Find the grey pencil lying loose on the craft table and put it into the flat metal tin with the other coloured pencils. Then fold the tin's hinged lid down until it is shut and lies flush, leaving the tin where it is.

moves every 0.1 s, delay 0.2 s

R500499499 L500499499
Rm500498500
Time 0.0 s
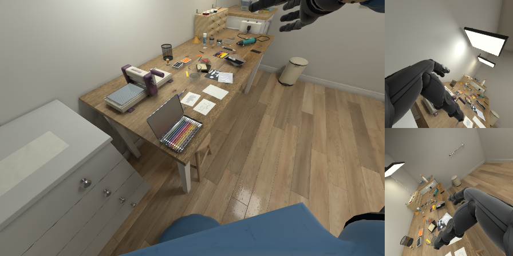C551 R550514358456538581589514542096t517487622i529606624m506607625r482607621e620514295 L401526308575524562556525421096t517513622i529394624m506393625r482393621e385594231

Rm500481499r501490501
Rm500456486r504458495
Ri500499500m500445464r505437468
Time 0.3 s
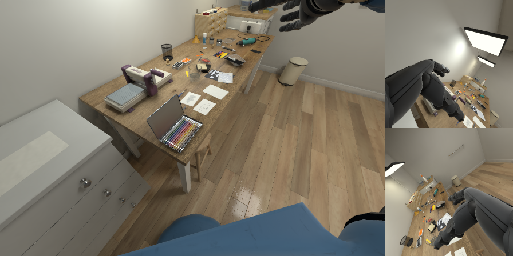C551 R550514358456538581590514542096t517487622i529606624m506602625r482605621e620514295 L401526308575524562556525421096t517513622i529394624m506393625r482393621e385594231

Rm500458457r504448448
Rm500481469r501476454
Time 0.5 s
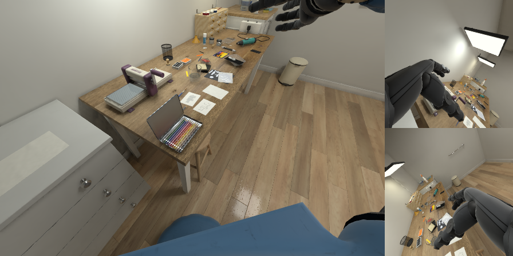C551 R550514358456538581590514542080t517487622i529606624m506563610r486564614e620514295 L401526308575524562556525421096t517513622i529394624m506393625r482393621e385594231

hold
Rm500499494r500500492
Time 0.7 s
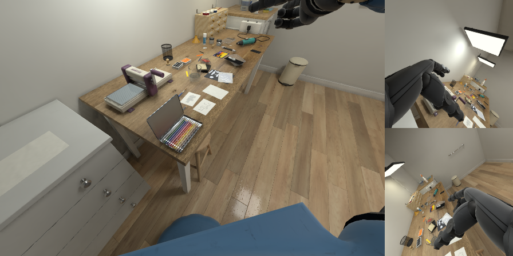C551 R550514358456538581590514542071t517487622i529605624m506545582r487540575e620514295 L401526308575524562556525421096t517513622i529394624m506393625r482393621e385594231

Rm500500495
hold
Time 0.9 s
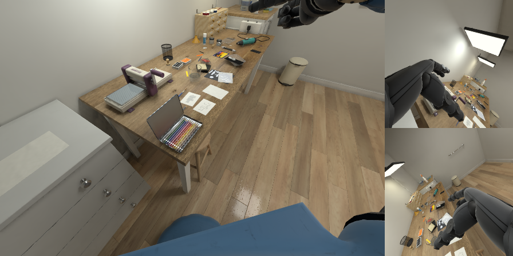C551 R550514358456538581590514542071t517487622i529605624m506544579r487540568e620514295 L401526308575524562556525421096t517513622i529394624m506393625r482393621e385594231

R499500499499499501500
R496503500498498502500
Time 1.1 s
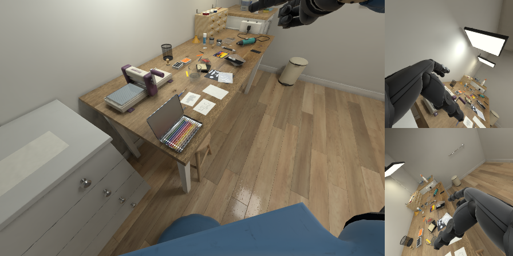C551 R550514358456538581590514542071t517487622i529605624m506544575r487540567e620514295 L401526308575524562556525421096t517513622i529394624m506393625r482393621e385594231

R493505501496498504500
R490507501495497506500
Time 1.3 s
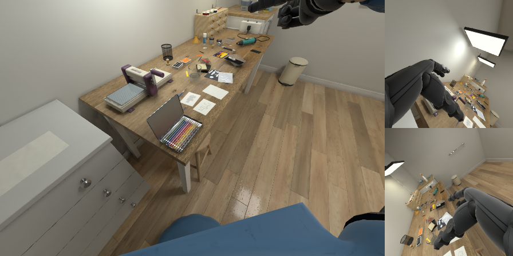C551 R549515358454539580589516543071t517487622i529605624m506544575r487540567e620515295 L401526308575524562556525421096t517513622i529394624m506393625r482393621e385594231

R487510500493496507500
R484513500491495508500e496500504
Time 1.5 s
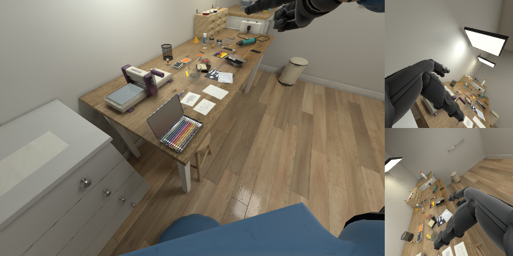C551 R546517358451540577587522544071t517487622i529605624m506544575r487540567e619515296 L401526308575524562556525421096t517513622i529394624m506393625r482393621e385594231

R481515500490495510500e496499504
R479516499488495513500e496502505
